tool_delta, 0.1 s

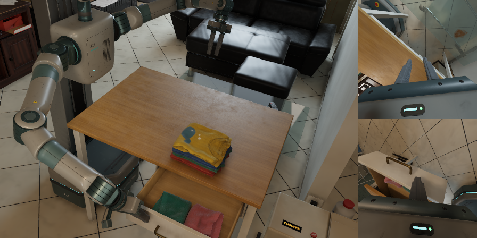R -46 1017 696, 51 83 21, -82 40 41, 0. L 249 805 1636, -15 94 -30, 90 26 36, 39. Base. Camera 1728, 5 62 78, 100 -7 0

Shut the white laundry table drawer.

R478502510500499500500 L500500500500500500500 B500500500
